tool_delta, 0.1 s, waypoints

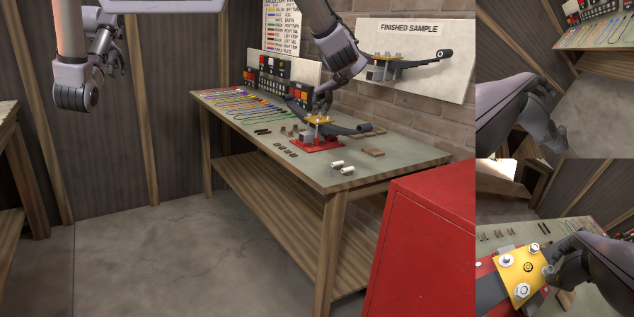R 339 367 1267, 1 100 0, -79 1 62, 7, tips 15 31 125, 22 62 126, 5 44 74, -11 40 66, -27 38 60. L -450 210 1209, 0 100 0, 0 0 -100, 38, tips 15 -10 115, 24 -82 117, 5 -43 74, -11 -40 66, -27 -38 59. Base. Camera 1353, 0 41 91, 100 1 0

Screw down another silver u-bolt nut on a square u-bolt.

R502499500500501498493t501511496i499490496m500500497r500500497l500500497 L499501501500500500499t499500500i500500500m500500500r500500500l500500500 B500501500
